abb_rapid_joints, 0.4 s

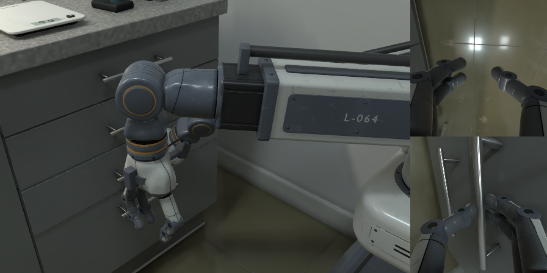R joints -37 73 231 -24 -36 49, 704 250 32, 64 18 -75, 76 -1 65, 4, tips 0 -9 145, 12 14 147, -12 12 147. L joints 44 94 36 0 -94 -44, 375 490 191, 0 0 -100, -100 0 0, 33, tips 0 26 145, 12 -25 147, -12 -25 147. Torso joints 351. Camera -41 794 667, 60 -61 -51, -71 -70 0
T_ROB_R: MoveAbsJ [-37.1,73.4,230.7,-24.2,-36.5,48.6], vmax, fine, tool0;
T_ROB_R: g_MoveTo 4.1;
T_ROB_R: Set_thumb [0.0,-8.7,145.3];
T_ROB_R: Set_index [11.5,13.5,147.1];
T_ROB_R: Set_middle [-11.5,11.6,146.9];
T_ROB_L: MoveAbsJ [44.5,94.2,35.6,0.0,-94.1,-44.5], vmax, fine, tool0;
T_ROB_L: g_MoveTo 33.4;
T_ROB_L: Set_thumb [0.0,25.8,145.3];
T_ROB_L: Set_index [11.5,-24.7,146.6];
T_ROB_L: Set_middle [-11.5,-24.7,146.6];
Set_torso [350.5];

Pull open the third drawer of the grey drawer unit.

T_ROB_R: MoveAbsJ [-41.5,72.0,177.5,-28.6,-37.2,55.7], vmax, fine, tool0;
T_ROB_R: g_MoveTo 0.0;
T_ROB_R: Set_thumb [0.0,6.7,136.8];
T_ROB_R: Set_index [11.5,-1.3,140.9];
T_ROB_R: Set_middle [-11.5,-1.0,140.9];
T_ROB_L: MoveAbsJ [44.5,94.1,35.2,0.0,-94.0,-44.5], vmax, fine, tool0;
T_ROB_L: g_MoveTo 33.5;
T_ROB_L: Set_index [11.5,-24.6,146.6];
